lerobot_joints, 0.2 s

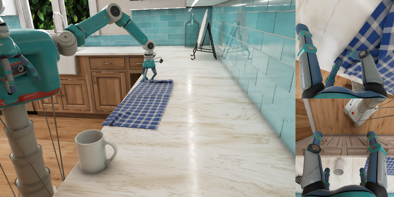R joints 106 28 -70 84 107 -97 -10, 418 0 233, 0 0 -100, 0 100 0, 126, tips 0 -73 123, 72 0 123, 0 72 123, -72 0 123. L joints 44 124 -120 79 -23 44 -46, 22 778 13, 0 0 -100, 86 50 0, 21, tips 0 17 123, 95 0 110, 0 -17 123, -96 0 109. Torso joints 478. Camera 1141 -23 401, -77 53 -36, 58 81 -3
{"right_j1.pos": 106.2, "right_j2.pos": 27.6, "right_j3.pos": -69.6, "right_j4.pos": 83.6, "right_j5.pos": 107.0, "right_j6.pos": -97.2, "right_j7.pos": -10.0, "right_grip.pos": 100, "right_thumb_x.pos": 0.0, "right_thumb_y.pos": -72.5, "right_thumb_z.pos": 123.2, "right_index_x.pos": 72.4, "right_index_y.pos": 0.0, "right_index_z.pos": 123.3, "right_middle_x.pos": 0.0, "right_middle_y.pos": 72.4, "right_middle_z.pos": 123.3, "right_ring_x.pos": -72.4, "right_ring_y.pos": 0.0, "right_ring_z.pos": 123.3, "left_j1.pos": 43.6, "left_j2.pos": 124.1, "left_j3.pos": -119.7, "left_j4.pos": 78.7, "left_j5.pos": -23.4, "left_j6.pos": 44.0, "left_j7.pos": -46.2, "left_grip.pos": 16, "left_thumb_x.pos": 0.0, "left_thumb_y.pos": 17.0, "left_thumb_z.pos": 122.9, "left_index_x.pos": 94.9, "left_index_y.pos": 0.0, "left_index_z.pos": 109.8, "left_middle_x.pos": 0.0, "left_middle_y.pos": -17.1, "left_middle_z.pos": 122.9, "left_ring_x.pos": -95.9, "left_ring_y.pos": 0.0, "left_ring_z.pos": 108.9, "t1.pos": 477.5}

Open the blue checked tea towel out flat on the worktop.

{"right_j1.pos": 106.3, "right_j2.pos": 27.5, "right_j3.pos": -69.6, "right_j4.pos": 83.5, "right_j5.pos": 107.0, "right_j6.pos": -97.2, "right_j7.pos": -10.0, "right_grip.pos": 100, "right_thumb_x.pos": 0.0, "right_thumb_y.pos": -72.5, "right_thumb_z.pos": 123.2, "right_index_x.pos": 72.3, "right_index_y.pos": 0.0, "right_index_z.pos": 123.3, "right_middle_x.pos": 0.0, "right_middle_y.pos": 72.3, "right_middle_z.pos": 123.3, "right_ring_x.pos": -72.3, "right_ring_y.pos": 0.0, "right_ring_z.pos": 123.3, "left_j1.pos": 43.4, "left_j2.pos": 124.5, "left_j3.pos": -120.0, "left_j4.pos": 79.8, "left_j5.pos": -23.3, "left_j6.pos": 43.2, "left_j7.pos": -46.3, "left_grip.pos": 18, "left_thumb_x.pos": 0.0, "left_thumb_y.pos": 17.6, "left_thumb_z.pos": 123.6, "left_index_x.pos": 97.0, "left_index_y.pos": 0.0, "left_index_z.pos": 107.7, "left_middle_x.pos": 0.0, "left_middle_y.pos": -18.2, "left_middle_z.pos": 123.4, "left_ring_x.pos": -96.3, "left_ring_y.pos": 0.0, "left_ring_z.pos": 108.7, "t1.pos": 477.3}
